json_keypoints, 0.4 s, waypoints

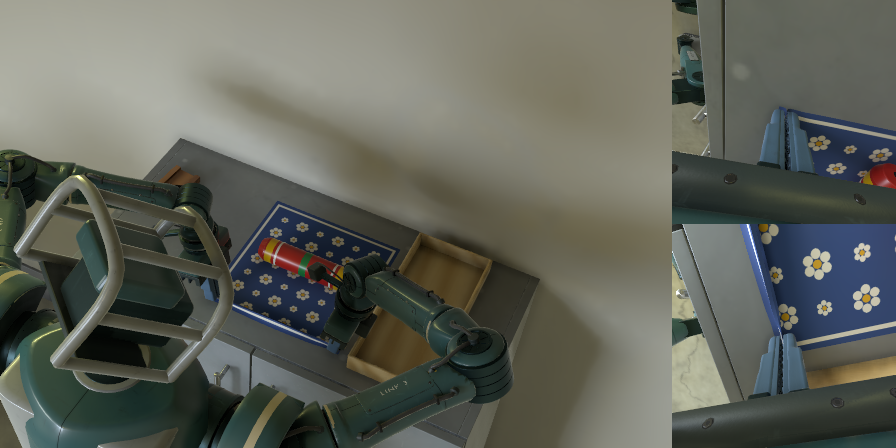R 435 -158 15, -1 18 -98, 100 -1 -1, 2. L 434 90 14, -1 -17 -99, 100 0 -1, 2. Base. Camera -602 -533 1483, 64 25 -73, 43 -90 7
{"right": {"points": [436.1, -180.3, 132.4, 424.4, -158.1, 14.6, 446.3, -158.2, 14.4]}, "left": {"points": [435.2, 110.7, 132.7, 445.4, 90.4, 14.4, 423.4, 90.5, 14.5]}, "base": [0.0, 0.0, 0.000]}

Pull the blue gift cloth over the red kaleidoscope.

{"right": {"points": [439.5, -181.0, 131.5, 425.9, -158.8, 13.6, 451.1, -159.0, 13.4]}, "left": {"points": [438.4, 110.8, 133.7, 447.9, 90.3, 15.4, 427.9, 90.4, 15.5]}, "base": [-0.1, 0.2, 0.000]}
